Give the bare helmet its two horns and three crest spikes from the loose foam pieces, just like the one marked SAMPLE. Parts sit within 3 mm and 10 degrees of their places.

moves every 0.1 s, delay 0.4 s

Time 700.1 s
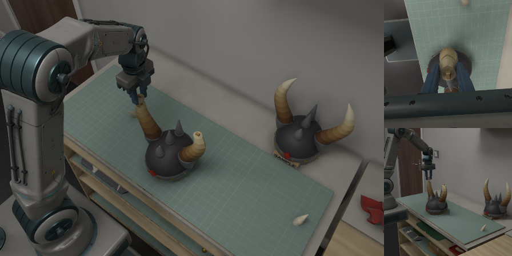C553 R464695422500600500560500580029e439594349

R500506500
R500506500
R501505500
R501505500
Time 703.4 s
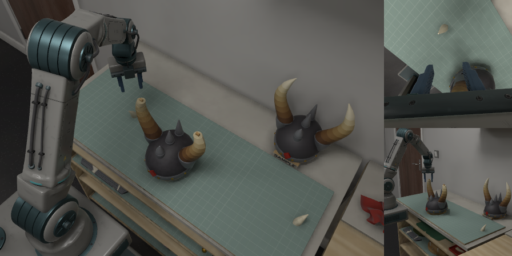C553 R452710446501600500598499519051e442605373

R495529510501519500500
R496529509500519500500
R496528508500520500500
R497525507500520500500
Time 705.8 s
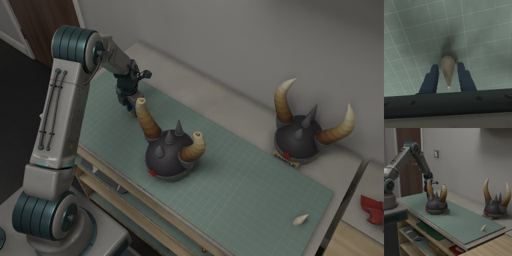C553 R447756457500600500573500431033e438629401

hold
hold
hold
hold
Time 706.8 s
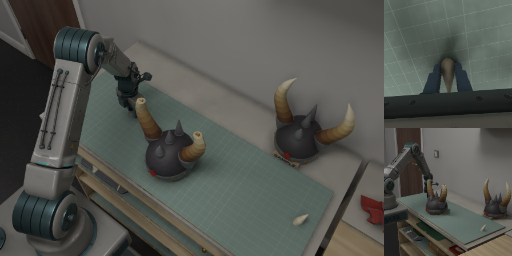C553 R447756457500600500573500431024e438629401

R507460493
R509459490
R510460487
R512461485
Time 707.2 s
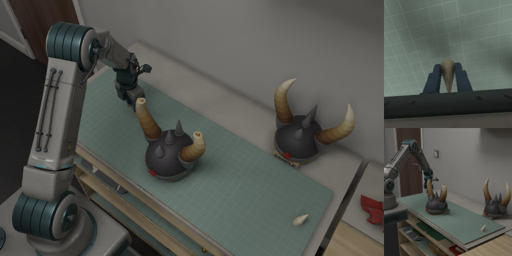C553 R449742455500600500573500432024e437620394

R515463484
R517465483
R517466481500501500500
R518468479500506500500
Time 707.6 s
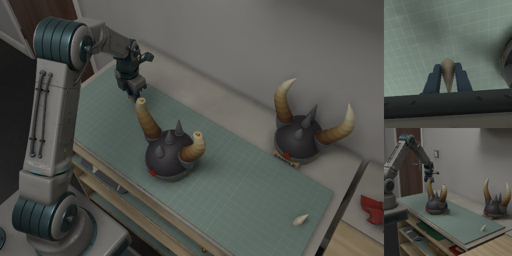C553 R453725450500600500573500431024e437611384

R520469477500511500500
R521470477500515500500
R522471476499518500500
R522473475499520501500
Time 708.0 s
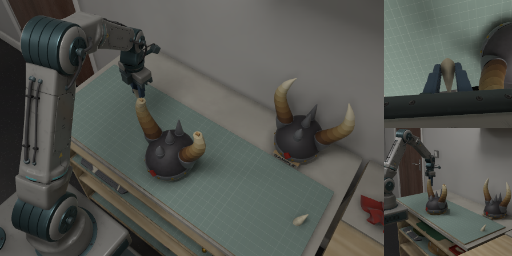C553 R461709442500600501569500428024e437603372

R523474475500520501500
R524476474500519500500
R524477473500519500500
R525480472499520500500
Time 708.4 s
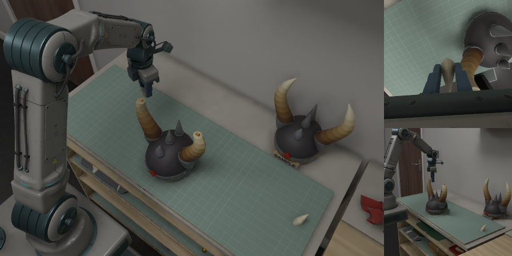C553 R470698432499600500548500412024e436598362

R526482471499520500500
R527484470500519500500
R528487470500519500500
R528490469500520500500
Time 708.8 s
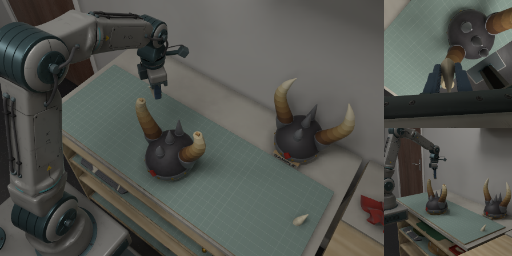C553 R479689422500600500525501403024e435595354

R529494469500520500500
R529497468500520500500
R528500468499519500500
R527503470499519500500
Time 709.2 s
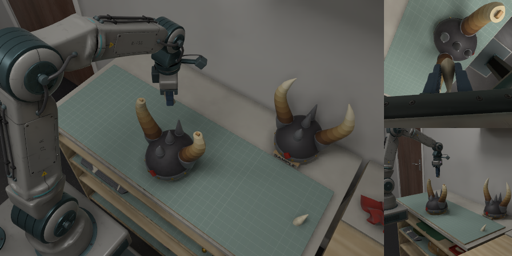C553 R491684409500600501497501400024e435593348

R526506472500520500500
R522509476500520500500
R518510480500519500500
R512510487500515499500
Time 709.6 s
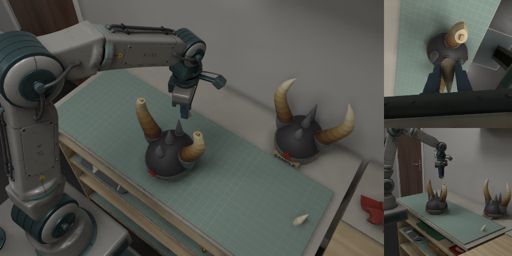C553 R504684395500600500465500406024e437593346

R507509492500511499500
R503506497500506500500
hold
hold
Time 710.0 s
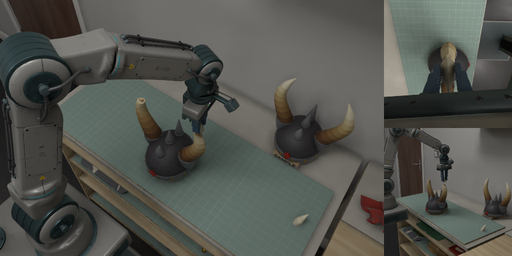C553 R510687388500600500445500417024e440594346

hold
R499500500
R498500501
R496501503
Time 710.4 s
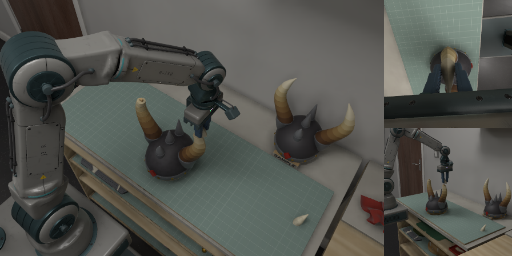C553 R511689387500600501441500420024e441594347

R495501503
R495501503499500500500
R496501503
R497502503
R497503503
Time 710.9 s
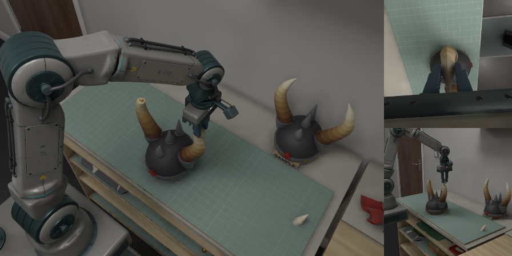C553 R509689388500600500441500420024e440594347

R498503502
R499503501
R500504500
R500506499
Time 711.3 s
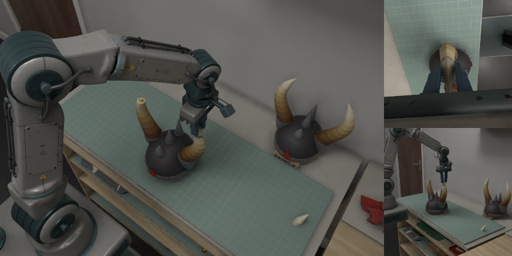C553 R508690389500600500441499420024e440594347

R500506500
R500506500
R500506500
R500506499
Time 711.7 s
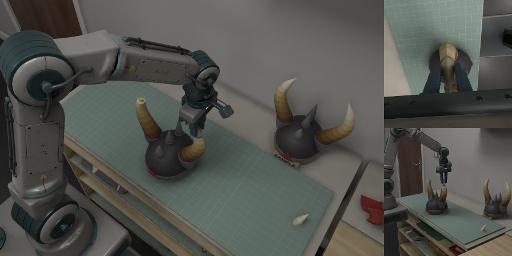C553 R508692389500600500441500420024e440594348

R500506500
hold
R500500500
hold
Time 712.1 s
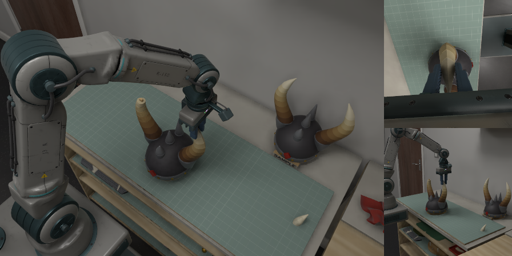C553 R508694389500600500441500420024e441594349

R500500500
hold
hold
hold
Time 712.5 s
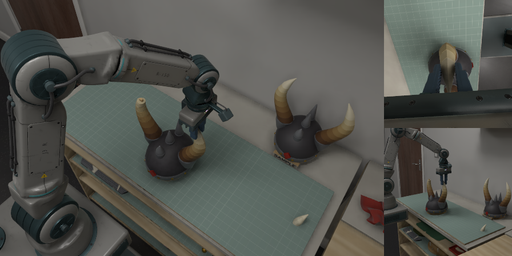C553 R508694389500600500441500420024e441594348

R500501500500500500515
hold
hold
hold
R501496499
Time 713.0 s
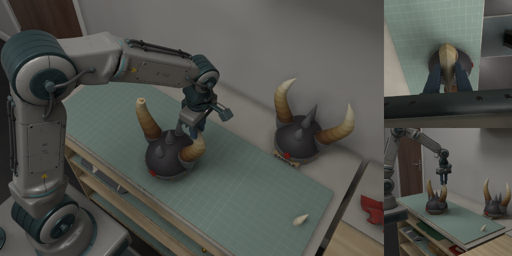C553 R508694389500600500441500420024e441594348

R506487497
R515480493
R530481485500498500500
R543488479500495500500
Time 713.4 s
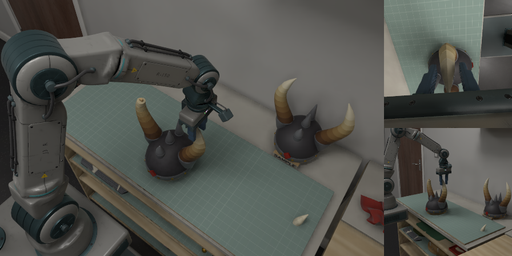C553 R508694389500600500441499420039e441594348

R550497475500491500500
R551507474500488499512
R550516475500486499500
R548523476500485500500
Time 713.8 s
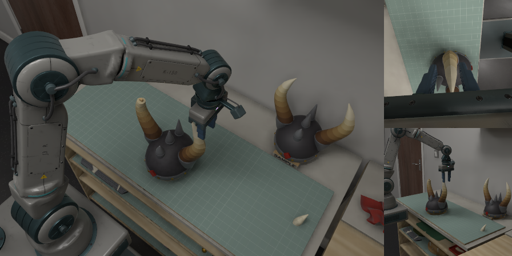C553 R522686383500600500445500417039e445595349

R546530478500486500500
R543534479500486499500
R541537480500486499500
R540538480500486499500
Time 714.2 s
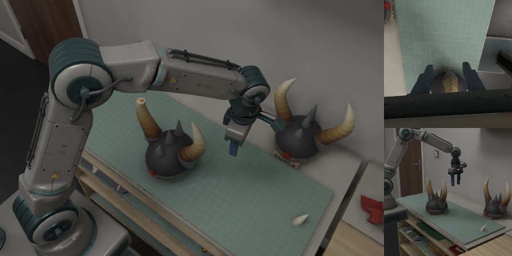C553 R540692373500600500460500408051e460602352

R540539480500486499500
R540539481500486499500
R540539481500486499500
R540539481500486500500
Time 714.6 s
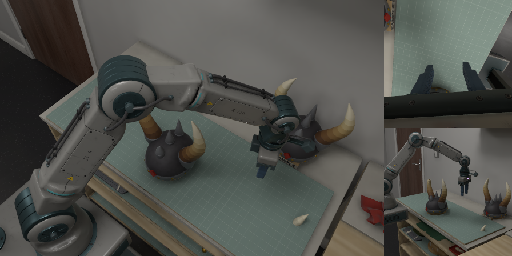C553 R557707365500600500479500402051e478613352

R540538480500486500500
R538538481500485499500
R534537484500485499500
R527533488500487499500
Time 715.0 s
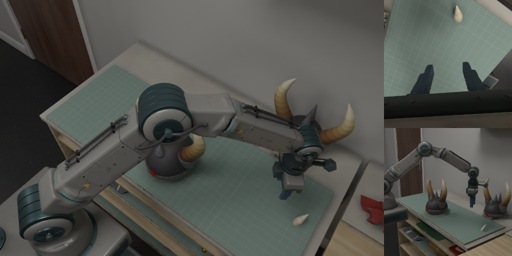C553 R576726356499600500502500400051e494629348

R517527492500490499500
R509519496500493499500
R503509499500496499500
R501503500
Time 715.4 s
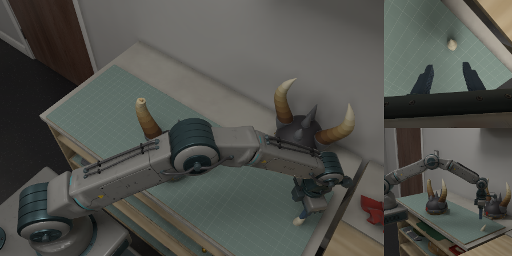C553 R589740349499600500522500402051e506648343

hold
hold
R500511501
R500521501
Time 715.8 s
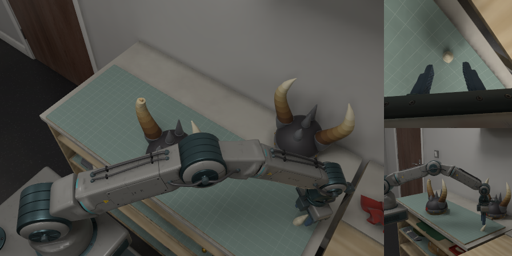C553 R590744349500600500527500404051e508653341

R500522501
R501514500499500500488
R500513500
R500516501500500500482
R500514500
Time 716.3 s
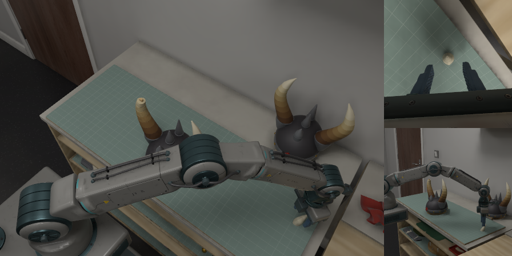C553 R590750349500600500527500404051e509657342

R500508499
R500502500
hold
R500500500500500500481
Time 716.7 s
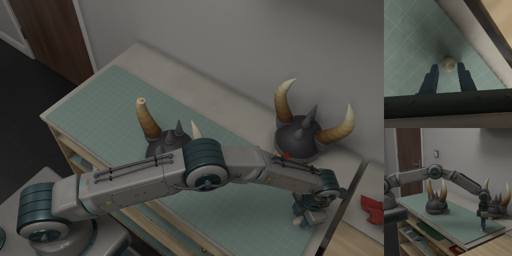C553 R590756349500600500527500404033e511661342

hold
hold
hold
hold
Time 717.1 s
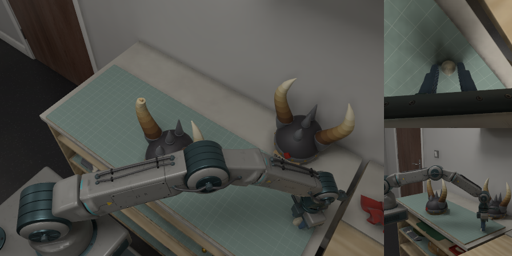C553 R591757349500600500527500404024e511661342

hold
R497488502
R493476504
R485463509500502500500
R476459513500505500500
R470455517500507500500
R467456519500508500500
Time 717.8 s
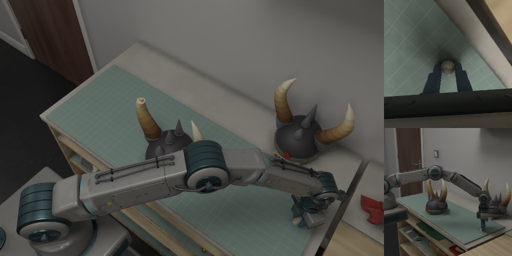C553 R590754349500600500527500404024e509657342

R465458520500509501500
R463460521500509501500
R462460521500509501500
R462461522500509501500
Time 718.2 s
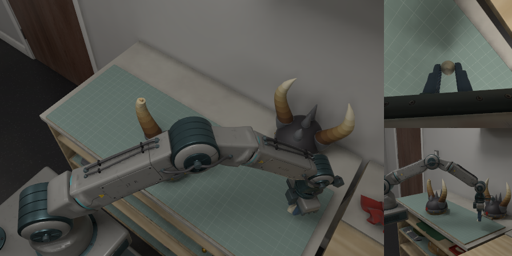C553 R580737355501600500520500402024e499636347

R462461522500509501500
R462462523500509501500
R461462523500509500500
R461462522500509500500
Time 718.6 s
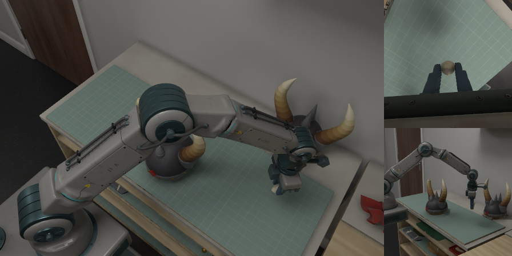C553 R564720364501600500507500400024e485620351

R461463522500509501500
R461464522500509501500
R461465523500509501500
R459466524500508501500
